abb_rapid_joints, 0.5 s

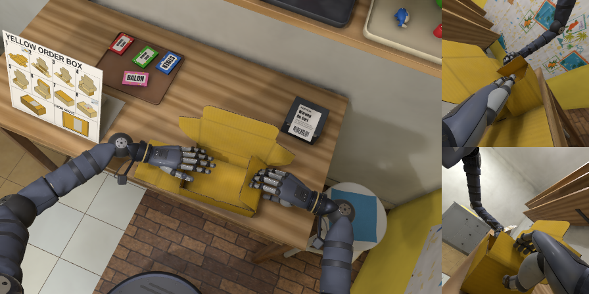R joints 36 34 -30 67 129 -79 -89, 544 -150 894, 2 75 -67, 2 67 75, 62, tips 15 9 124, 22 87 125, 4 85 125, -13 85 122, -27 86 109. L joints 31 35 -44 80 116 -51 -75, 527 74 808, 5 -57 -82, -26 78 -57, 30, tips 56 -103 74, 27 -144 97, 5 -153 102, -17 -145 98, -40 -123 85. Torso joints 677. Base. Camera 223 -83 1812, 40 9 -91, 38 -92 8
T_ROB_R: MoveAbsJ [36.2,34.0,-30.5,66.6,128.8,-79.3,-89.4], vmax, fine, tool0;
T_ROB_R: g_MoveTo 61.6;
T_ROB_R: Set_thumb [15.4,9.1,124.4];
T_ROB_R: Set_index [21.5,86.7,125.4];
T_ROB_R: Set_middle [4.2,84.7,125.2];
T_ROB_R: Set_ring [-12.6,84.9,121.7];
T_ROB_R: Set_little [-26.9,86.0,108.9];
T_ROB_L: MoveAbsJ [31.2,34.7,-43.7,79.8,116.0,-51.1,-74.6], vmax, fine, tool0;
T_ROB_L: g_MoveTo 30.0;
T_ROB_L: Set_thumb [56.1,-103.4,74.2];
T_ROB_L: Set_index [26.9,-143.6,96.6];
T_ROB_L: Set_middle [4.6,-153.0,102.0];
T_ROB_L: Set_ring [-17.4,-144.8,97.6];
T_ROB_L: Set_little [-39.9,-123.0,85.1];
Set_torso [676.6];
Set_base [0.0,0.0,0.0];

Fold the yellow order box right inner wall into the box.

T_ROB_R: MoveAbsJ [47.9,35.4,-44.6,72.2,111.5,-76.9,-76.8], vmax, fine, tool0;
T_ROB_R: g_MoveTo 24.4;
T_ROB_R: Set_thumb [16.1,32.0,122.0];
T_ROB_R: Set_index [20.7,70.7,124.4];
T_ROB_R: Set_middle [4.2,73.5,124.5];
T_ROB_R: Set_ring [-12.6,72.8,121.7];
T_ROB_R: Set_little [-27.6,74.6,108.9];
T_ROB_L: MoveAbsJ [31.2,34.1,-44.5,77.5,116.0,-52.0,-73.6], vmax, fine, tool0;
T_ROB_L: g_MoveTo 30.3;
T_ROB_L: Set_thumb [57.3,-102.5,75.6];
T_ROB_L: Set_index [27.0,-143.9,96.6];
T_ROB_L: Set_middle [4.7,-153.1,101.9];
T_ROB_L: Set_ring [-17.4,-144.6,97.7];
T_ROB_L: Set_little [-43.0,-114.2,93.0];
Set_torso [675.0];
Set_base [-0.1,0.0,0.0];
